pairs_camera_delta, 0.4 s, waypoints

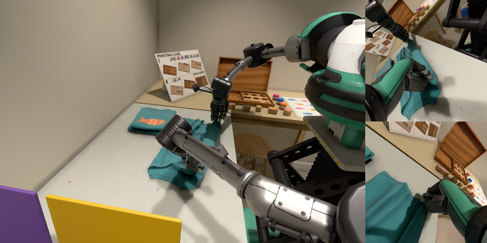R 148 -12 886, -5 88 47, 24 -45 86, 0, tips 15 53 119, 23 51 125, 3 54 125, -13 48 122, -27 50 109. L 40 150 573, -2 86 51, -47 44 -77, 0, tips 15 -52 120, 26 -53 125, 3 -56 126, -13 -49 122, -28 -51 109. Base. Camera 438, 5 -88 -47

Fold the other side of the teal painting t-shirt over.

R: position x=-12 y=-6 z=+3 rotation rx=-0.4 ry=+0.3 rz=+0.5 thumb thumb_x=+4 thumb_y=+20 thumb_z=-12 index index_x=-4 index_y=-16 index_z=-8 middle middle_x=+2 middle_y=-10 middle_z=-4 ring ring_x=+0 ring_y=+1 ring_z=+0 little little_x=+0 little_y=+1 little_z=+0 | L: position x=-12 y=-3 z=+1 rotation rx=+0.1 ry=-1.2 rz=-0.7 thumb thumb_x=+5 thumb_y=-21 thumb_z=-12 index index_x=-7 index_y=+16 index_z=-8 middle middle_x=+1 middle_y=+12 middle_z=-6 ring ring_x=+0 ring_y=+0 ring_z=+0 little little_x=+0 little_y=+0 little_z=+0 | base forward=+0 left=+0 turn_left=+0.0
